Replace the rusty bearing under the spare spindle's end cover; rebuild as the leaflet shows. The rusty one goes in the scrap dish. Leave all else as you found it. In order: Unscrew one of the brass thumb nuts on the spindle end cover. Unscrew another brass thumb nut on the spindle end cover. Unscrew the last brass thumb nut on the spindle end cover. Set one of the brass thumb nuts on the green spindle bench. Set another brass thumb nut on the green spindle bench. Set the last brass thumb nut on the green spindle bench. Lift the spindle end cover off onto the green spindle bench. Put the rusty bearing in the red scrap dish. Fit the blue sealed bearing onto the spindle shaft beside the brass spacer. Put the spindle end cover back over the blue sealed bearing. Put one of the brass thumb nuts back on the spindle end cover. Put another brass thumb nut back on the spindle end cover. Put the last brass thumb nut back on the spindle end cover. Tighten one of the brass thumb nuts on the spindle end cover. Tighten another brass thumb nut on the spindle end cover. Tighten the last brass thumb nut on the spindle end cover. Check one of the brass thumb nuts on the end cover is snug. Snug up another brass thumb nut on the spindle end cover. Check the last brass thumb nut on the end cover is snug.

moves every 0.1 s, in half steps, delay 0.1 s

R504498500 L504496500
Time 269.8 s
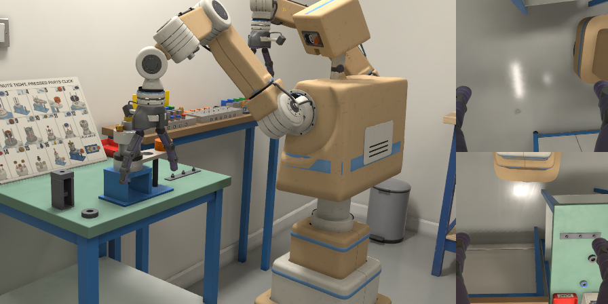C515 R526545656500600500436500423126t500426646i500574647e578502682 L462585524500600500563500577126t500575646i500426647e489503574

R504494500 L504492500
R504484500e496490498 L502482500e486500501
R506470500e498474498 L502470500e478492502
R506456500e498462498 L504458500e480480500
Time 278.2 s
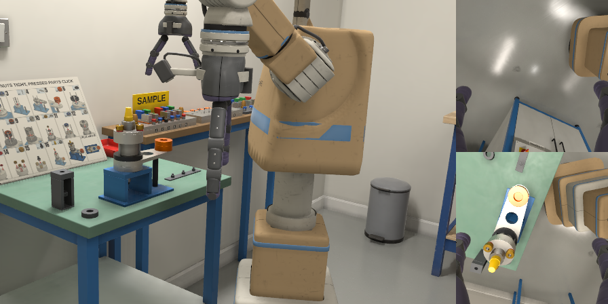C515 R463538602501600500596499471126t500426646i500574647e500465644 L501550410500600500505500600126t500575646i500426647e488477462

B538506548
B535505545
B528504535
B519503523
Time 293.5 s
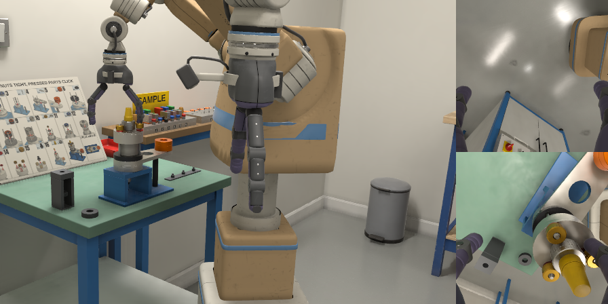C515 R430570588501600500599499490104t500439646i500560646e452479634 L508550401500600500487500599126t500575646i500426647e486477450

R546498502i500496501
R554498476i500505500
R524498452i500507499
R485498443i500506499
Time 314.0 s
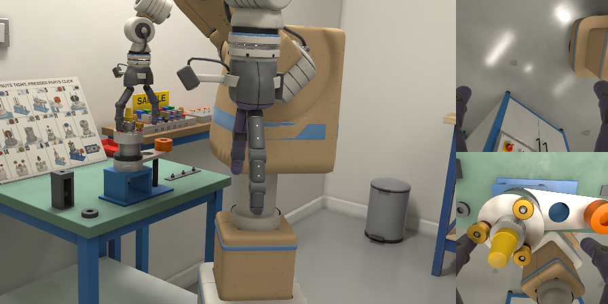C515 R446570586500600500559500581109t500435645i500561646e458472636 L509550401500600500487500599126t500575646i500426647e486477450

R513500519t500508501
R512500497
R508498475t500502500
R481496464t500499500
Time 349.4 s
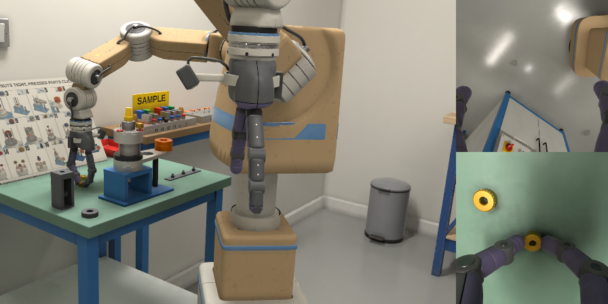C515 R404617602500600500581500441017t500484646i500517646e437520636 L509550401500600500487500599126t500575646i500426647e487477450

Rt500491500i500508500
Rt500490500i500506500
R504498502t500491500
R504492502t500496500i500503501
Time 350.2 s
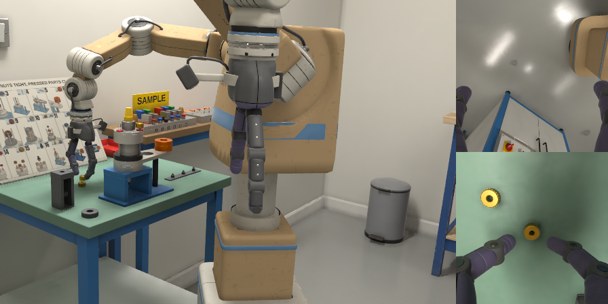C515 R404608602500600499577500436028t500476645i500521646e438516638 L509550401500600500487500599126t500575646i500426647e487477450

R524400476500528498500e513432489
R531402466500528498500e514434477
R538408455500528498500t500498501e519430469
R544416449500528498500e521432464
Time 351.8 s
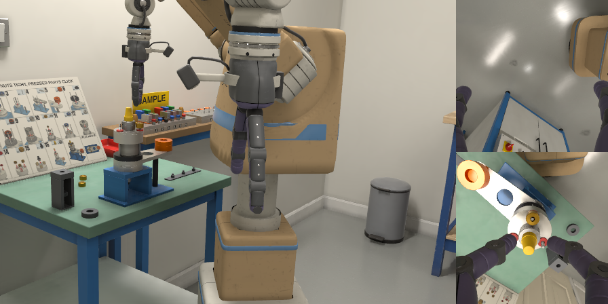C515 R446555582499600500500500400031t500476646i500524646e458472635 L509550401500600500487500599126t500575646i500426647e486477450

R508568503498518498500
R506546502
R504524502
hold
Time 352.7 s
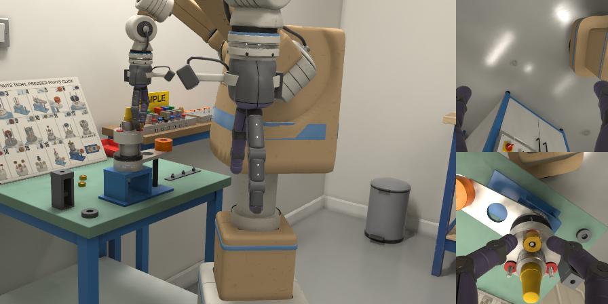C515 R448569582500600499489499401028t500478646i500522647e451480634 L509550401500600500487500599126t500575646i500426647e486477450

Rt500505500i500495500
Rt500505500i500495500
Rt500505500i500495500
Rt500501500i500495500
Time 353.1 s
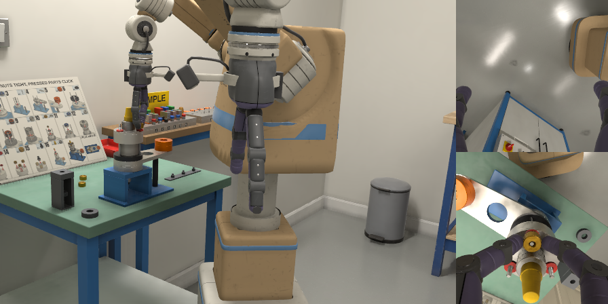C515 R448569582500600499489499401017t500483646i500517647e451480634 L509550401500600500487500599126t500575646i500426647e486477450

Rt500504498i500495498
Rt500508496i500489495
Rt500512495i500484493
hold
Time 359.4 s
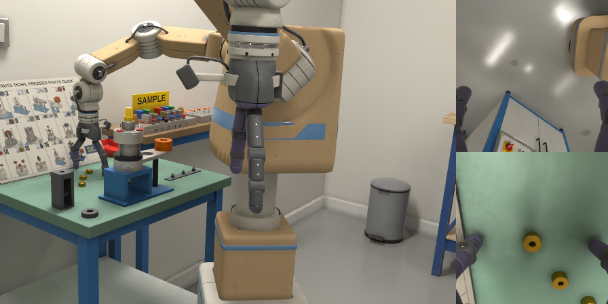C515 R401617634500600499581499441108t500442645i500567643e443519656 L509550401500600500487500599126t500575646i500426647e487477450

R510466497500494500500i500493502
R521438490500484500500i500496501
R548424476500474500500
R571428462500466500500i500499500
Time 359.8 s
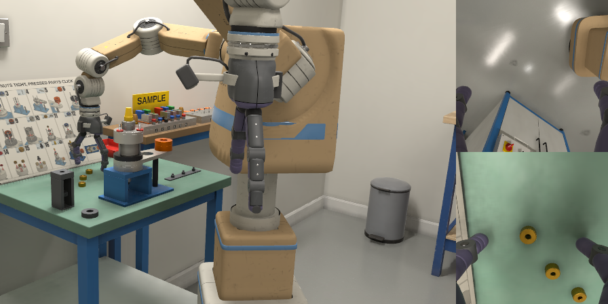C515 R402611633500600500584500446093t500445646i500555646e444515658 L508550401500600500487500599126t500575646i500426647e487477450

R582430452500462498500
R582432448500460498500
R579430440500460498500e509450489
R571432435500460498500e502446470
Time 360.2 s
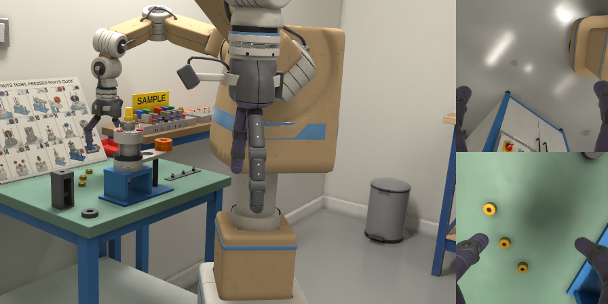C515 R420595622499600500596501473092t500445646i500554647e449503662 L509550401500600500487500599126t500575646i500426647e487477450

R564432429500460496500e502436456
R558430424500460496500e502434446
R549432420500460496500e503440440
R537432415498460498500
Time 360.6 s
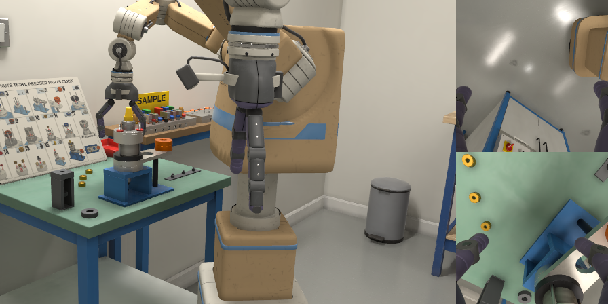C515 R431582609499600500600501498092t500445646i500554646e449492655 L509550401500600500487500599126t500575646i500426647e486477450

R533436412498460498500
R529446416500462498500
R524472430500464498500
R520500447498468498500
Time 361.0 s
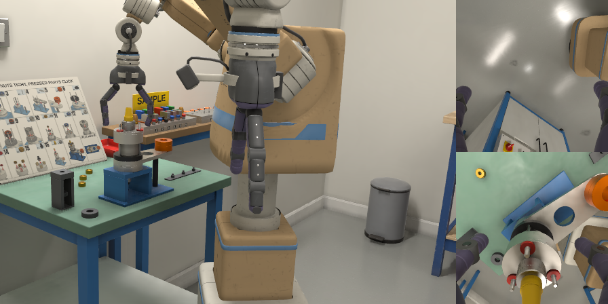C515 R438569588500600501596500529092t500445646i500554647e450482638 L509550401500600500487500599126t500575646i500426647e486477450

R512526473498480498500
R505538492
R502528502
hold
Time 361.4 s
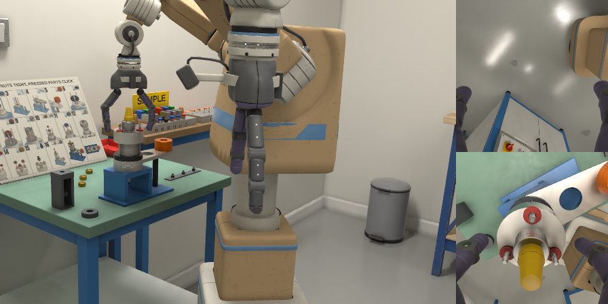C515 R440573583501600501591499541092t500445646i500554647e448485634 L509550401500600500487500599126t500575646i500426647e486477450

hold
hold
R502498502t500505500i500495500
hold
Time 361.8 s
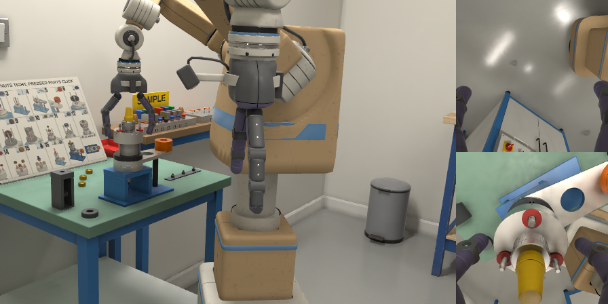C515 R440575583501600500591499541092t500445646i500554647e447486634 L509550401500600500487500599126t500575646i500426647e487477450

Ri500495500
Rt500502500i500495500
Ri500495500
Rt500502500i500495500
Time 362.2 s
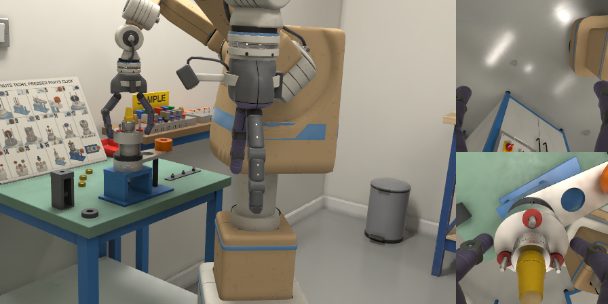C515 R440575583501600500591499540080t500450646i500547646e447486634 L509550401500600500487500599126t500575646i500426647e486477450

Rt500503500i500495500
Rt500504500i500495500
Ri500495500
Rt500503500i500499500
Ri500493500
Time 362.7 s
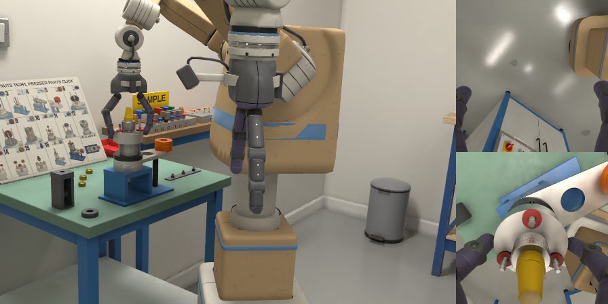C515 R440575583501600500591499540073t500454646i500544646e447486634 L509550401500600500487500599126t500575646i500426647e486477450

Rt500512499i500480497
Rt500521497i500467493
Rt500523497i500465492
Rt500525496i500464491
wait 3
R502482502
R502464502
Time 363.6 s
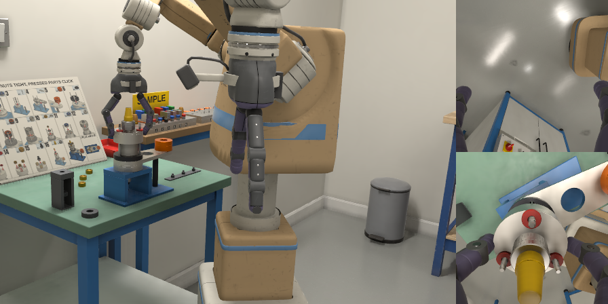C515 R440575583501600500591499540069t500455646i500541646e447486634 L509550401500600500487500599126t500575646i500426647e486477450

R502450500
R502440500
R502438502e526464500
R502442502e530460498
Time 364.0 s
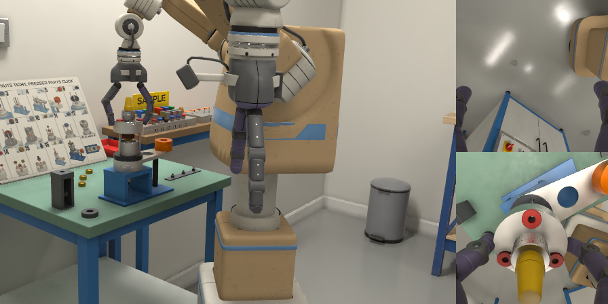C515 R440566583501600500591499540069t500455646i500541646e450481635 L509550401500600500487500599126t500575646i500426647e487477450

R502462502e520474498
Re508490497
hold
hold
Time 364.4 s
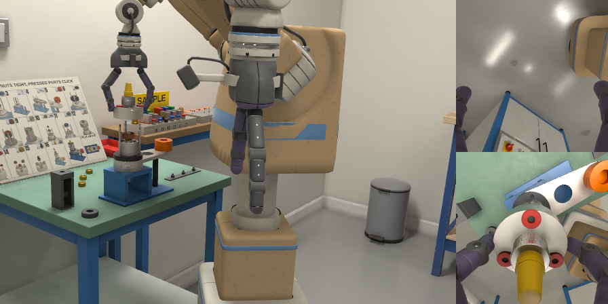C515 R440559583501600500591499541069t500455646i500541646e454476635 L509550401500600500487500599126t500575646i500426647e486477450

R494492528
R487490557
R481490587
R476494602e528494572
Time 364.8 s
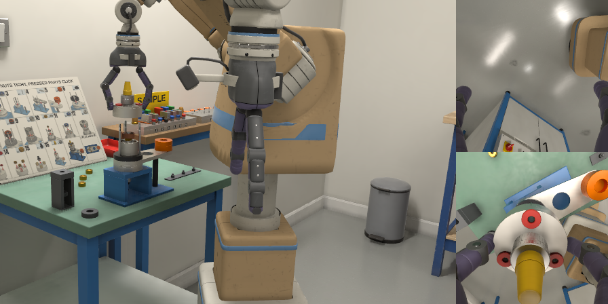C515 R438558590501600500591499541069t500455646i500541646e456476644 L509550401500600500487500599126t500575646i500426647e486477450

R473502608e532496571
R474510604e523510566
R476534596e507528561
R477558584
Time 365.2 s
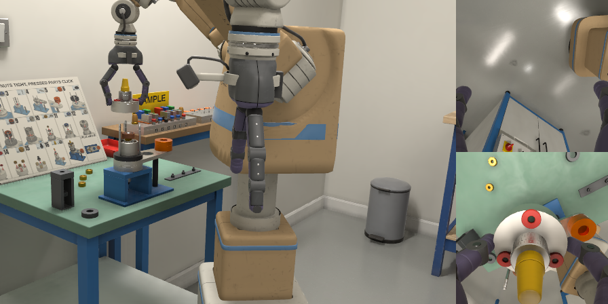C515 R432561612501600499591499540069t500455646i500541646e461479659 L509550401500600500487500599126t500575646i500426647e487477450

R485582561
R491598543502500502500
R496604526
R499606512e463572507
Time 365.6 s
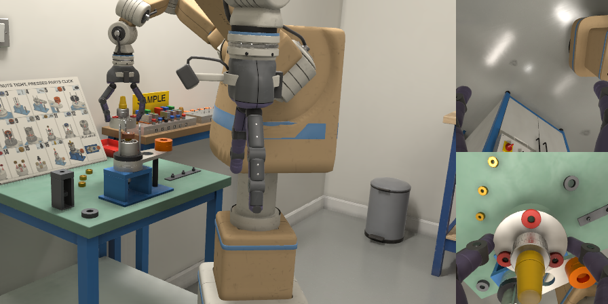C515 R428576623501600500591499541069t500455646i500541646e458487665 L509550401500600500487500599126t500575646i500426647e487477450

R502608504e462582503
R502606500e466584499
R502590498e474572496
R504576498e480566494
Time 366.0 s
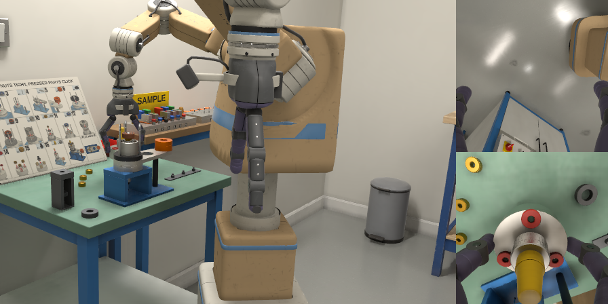C515 R428603625501600501591499541069t500455646i500541646e450507666 L508550401500600500487500599126t500575646i500426647e487477450

R504554496e488550499
R504538498e492534497
R502516500e496514498
R502502500e498504498
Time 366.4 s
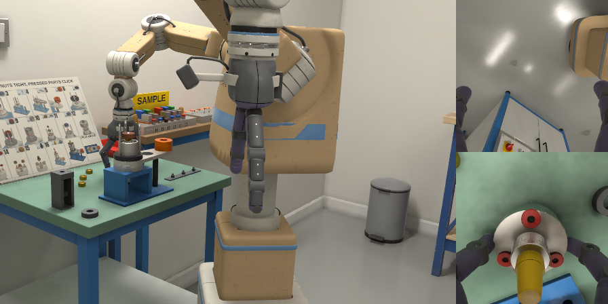C515 R428613625501600500591499541069t500455646i500541646e448514665 L509550401500600500487500599126t500575646i500426647e487477450

Re498502498
hold
hold
R502502500t500519498i500472495
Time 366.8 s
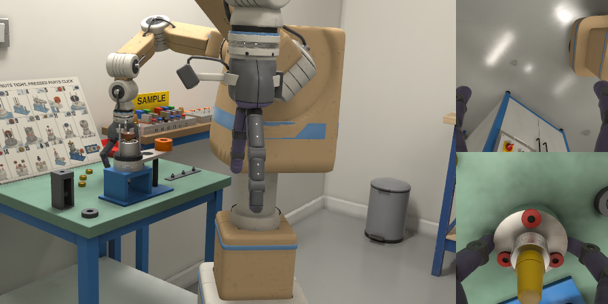C515 R428614625501600500591499541069t500455646i500541646e448514665 L509550401500600500487500599126t500575646i500426647e486477450

R502500500t500506500i500490500
Rt500499500i500501500
Rt500497500i500503500
Rt500495500i500504500
Rt500489500i500512500
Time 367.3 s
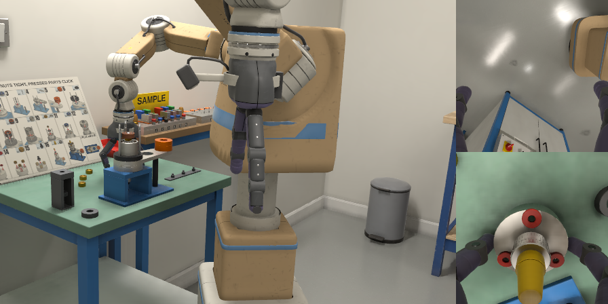C515 R428614625501600500591499541075t500453646i500544646e448515665 L509550401500600500487500599126t500575646i500426647e486477450

Rt500492500
Rt500496500i500508500
Ri500502500
hold
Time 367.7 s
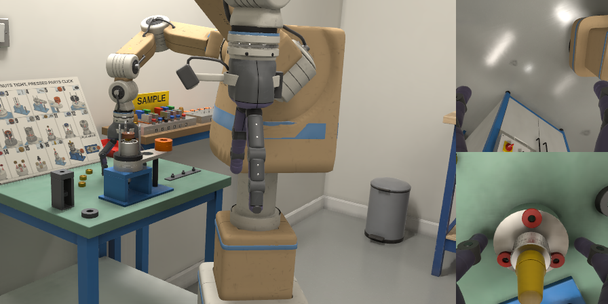C515 R428614624500600500591499541093t500445646i500555647e448515665 L509550401500600500487500599126t500575646i500426647e486477450

R502492500
R502464500
R502432498
R505410486
R510402471e507438487
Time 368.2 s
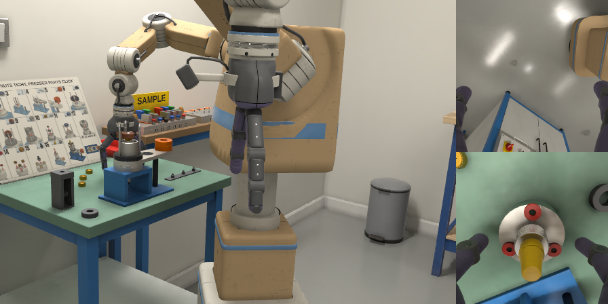C515 R428607624500600500591500541092t500445646i500554647e449511666 L508550401500600500487500599126t500575646i500426647e486477450

R516406453e500438470
R519410441e497438458
R522416430e499428442
R524422424e499432436
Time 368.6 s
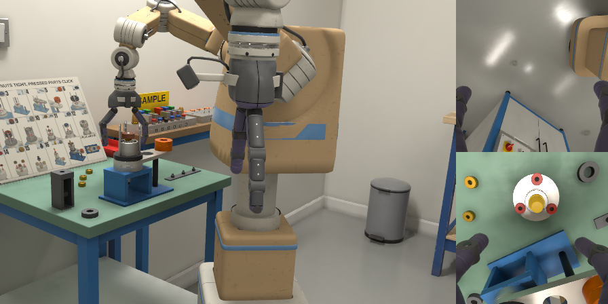C515 R431586613500600500591500540092t500445646i500554647e450494658 L509550401500600500487500599126t500575646i500426647e487477450

R524428422e499446434
R524432420e501456434
R525432416e506454428
R524438420e516448429
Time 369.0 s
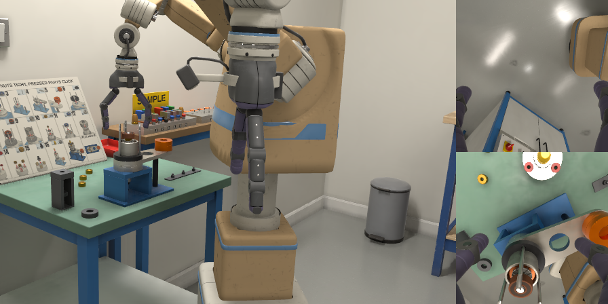C515 R436571596500600501591500541092t500445646i500554647e451483644 L509550401500600500487500599126t500575646i500426647e486477450

R521460433e515462439
R516486455e505486458
R508498479
hold
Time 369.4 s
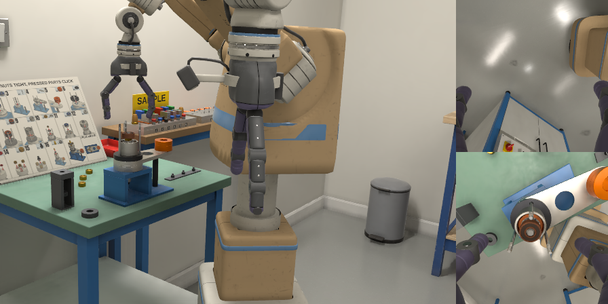C515 R439564584500600501591499540092t500445646i500554647e453478635 L509550401500600500487500599126t500575646i500426647e486477450

hold
hold
R504508500t500507500i500494500
R504518500t500513500i500488500
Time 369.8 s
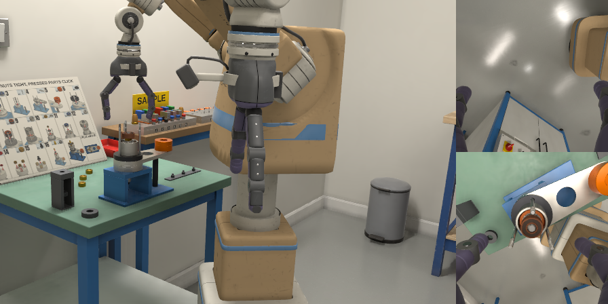C515 R439564583500600500591499541092t500445646i500554647e453478634 L509550401500600500487500599126t500575646i500426647e486477450

R502522502
R502522502i500488500
R502522502t500503500i500488500
R502520502t500503500i500488500
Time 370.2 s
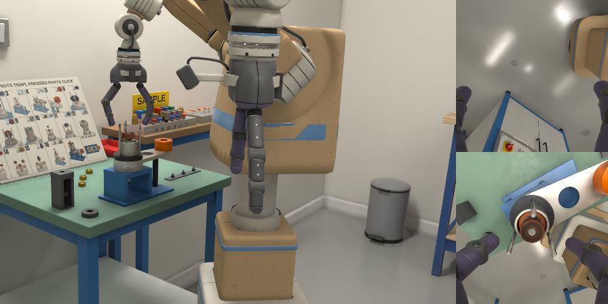C515 R440569583501600500591499540069t500457646i500543647e451480634 L509550401500600500487500599126t500575646i500426647e487477450

R502518502t500505500i500495500
R502518502t500511500i500495500
R502518502t500505500i500492499
R504516502t500518496i500471491
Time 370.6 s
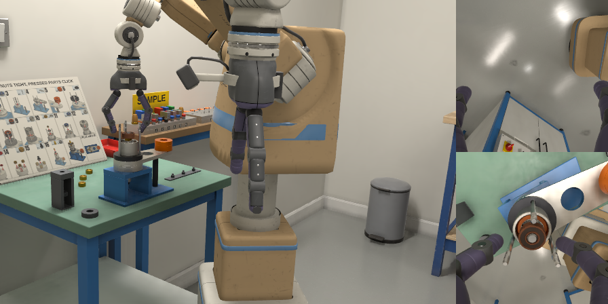C515 R439573582501600500591499541054t500463646i500533647e449483633 L509550401500600500487500599126t500575646i500426647e487477450

R504510502t500505499i500492498
Rt500501500i500505501
Rt500495502i500514504
hold
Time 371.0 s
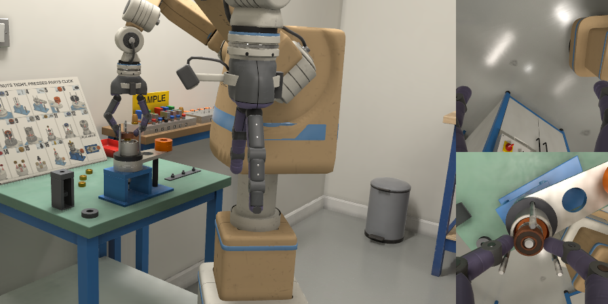C515 R440576583501600500591499541036t500471645i500524645e448485633 L509550401500600500487500599126t500575646i500426647e487477450

Rt500499501i500504501
hold
Rt500505500i500494500
Rt500506500
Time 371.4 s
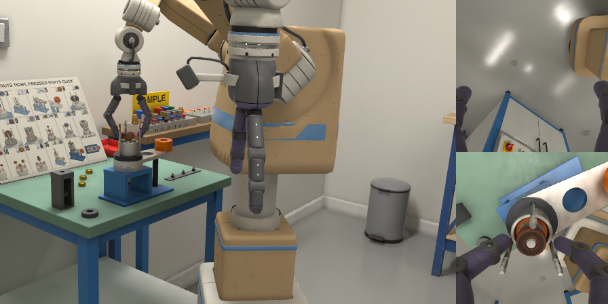C515 R440576582501600500591499541044t500470646i500530647e448485633 L509550401500600500487500599126t500575646i500426647e487477450

Ri500494500
Rt500506500i500494500
Rt500506500i500494500
Rt500506500i500494500
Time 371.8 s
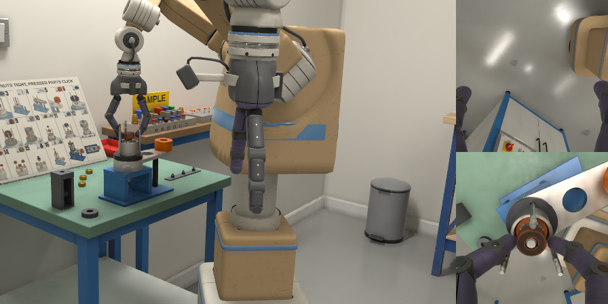C515 R440576582500600500591499541031t500476646i500524647e448485633 L509550401500600500487500599126t500575646i500426647e487477450

Rt500501499i500498499
Rt500505498i500492497
Rt500509497i500486495
Rt500513496i500482494
Ri500483494
